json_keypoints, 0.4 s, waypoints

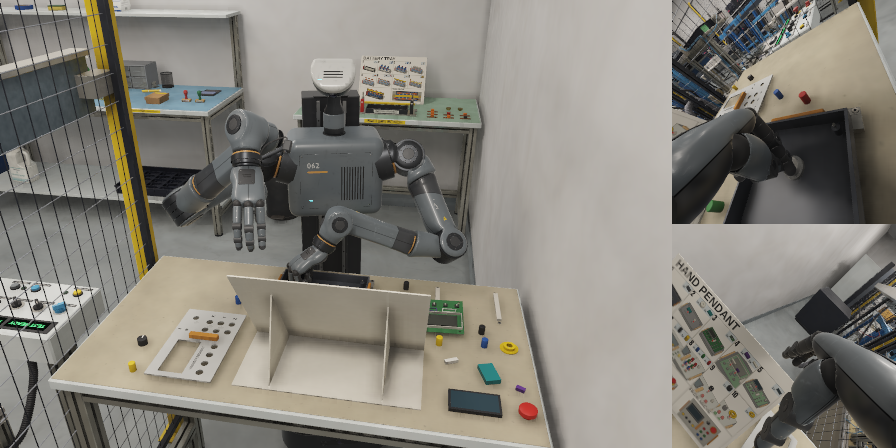R 570 -206 333, 0 0 -100, 100 0 0, 96, tips 17 -13 122, 29 106 124, 6 107 125, -18 107 121. L 336 -114 24, 0 0 -100, -34 94 0, 0, tips 13 -58 116, 22 -34 116, 6 -48 68, -14 -43 56. Camera 1590 -120 863, -89 7 -45, 8 100 0
{"right": {"points": [570.2, -205.8, 453.5, 512.2, -205.8, 333.5, 628.2, -205.8, 333.5], "thumb": [16.8, -12.6, 122.0], "index": [29.1, 105.9, 123.5], "middle": [5.6, 106.9, 124.6], "ring": [-18.0, 106.8, 121.1]}, "left": {"points": [335.9, -113.9, 143.8, 332.8, -105.0, 23.7, 339.6, -123.8, 23.8], "thumb": [12.7, -57.5, 115.8], "index": [22.5, -33.9, 115.8], "middle": [5.6, -48.3, 68.2], "ring": [-13.5, -42.7, 56.3]}}

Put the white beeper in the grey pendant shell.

{"right": {"points": [570.5, -205.7, 453.4, 512.4, -205.6, 333.5, 628.4, -205.7, 333.4]}, "left": {"points": [335.5, -110.6, 179.7, 331.7, -100.9, 59.8, 338.7, -120.3, 59.7], "thumb": [14.7, -37.0, 123.1], "index": [24.6, -57.0, 125.2], "middle": [5.6, -43.9, 74.5], "ring": [-13.5, -41.4, 63.0]}}
